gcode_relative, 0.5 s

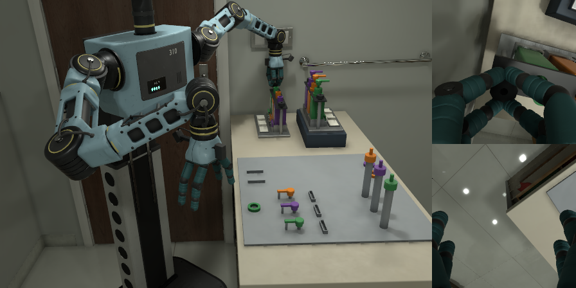R 471 -231 247, 0 0 -100, 0 100 0, 112, tips 19 -66 131, 19 66 131, -19 66 131, -19 -66 131. L 41 775 171, -1 0 -100, 79 -61 -1, 0, tips 19 6 130, 19 -6 129, -19 -7 130, -19 5 129. Base. Camera 983 -803 720, -58 69 -43, 78 63 -4

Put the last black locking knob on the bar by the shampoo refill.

T2 G91 G1 X0.1 Y1.9 Z-0.3
